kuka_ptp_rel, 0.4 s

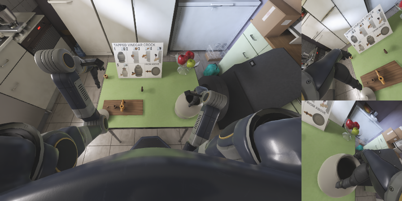R joints 55 -12 -31 124 -2 -76 -7, 379 -301 215, 2 0 -100, 94 -34 2, 96, tips 34 -13 122, 16 107 123, 0 104 125, -13 100 122, -27 98 106. L joints 16 31 -6 120 10 -114 -2, 456 242 371, 0 0 -100, -100 0 0, 96, tips 15 12 123, 21 -106 124, 4 -106 125, -13 -107 122, -28 -104 102. Torso joints 712. Base. Camera 94 -3 793, 44 -3 -90, -6 -100 0

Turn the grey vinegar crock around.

R: PTP_REL {A1 1.29, A2 6.52, A3 6.54, A4 -3.99, A5 19.32, A6 -9.14, A7 -24.79}
R: GRIP(90.7)
R: SET_thumb({thumb_x -9.7, thumb_y 0.4, thumb_z -1.4})
R: SET_index({index_x 3.0, index_y 0.6, index_z 0.1})
R: SET_middle({middle_x 2.4, middle_y -1.1, middle_z 0.1})
R: SET_ring({ring_x 0.2, ring_y -2.2, ring_z 0.0})
